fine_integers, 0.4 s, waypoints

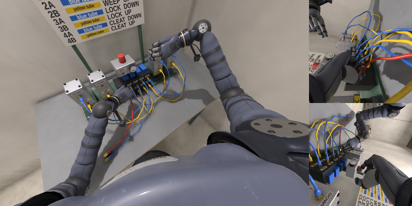R 564 -159 290, 68 53 -50, -61 79 0, 12, tips 15 28 124, 15 66 125, 7 44 75, -10 40 66, -21 39 60. L 513 22 95, 65 1 -76, -30 92 -24, 1, tips 15 -36 124, 16 -59 125, 7 -45 62, -10 -43 56, -22 -42 51. Base. Camera 115 -21 600, 50 -16 -85, -30 -95 0
56393,-15900,28951,-6847,20077,3946,1171,1492,2791,12428,1534,6569,12507,669,4355,7453,-958,3985,6569,-2095,3868,5954,51293,2225,9450,-4835,23967,-1642,118,1540,-3584,12388,1574,-5893,12500,651,-4511,6220,-1029,-4265,5559,-2185,-4210,5073,0,0,0

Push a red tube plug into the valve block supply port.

56406,-15874,28947,-6848,20079,3945,1126,1549,2770,12421,1538,6594,12549,664,4363,7470,-962,3977,6564,-2074,3865,5954,51830,2716,9705,-5023,24269,-1605,0,1721,-4570,12084,1706,-5002,12208,646,-4520,6225,-1044,-4293,5526,-2141,-4208,5072,-3,1,-1
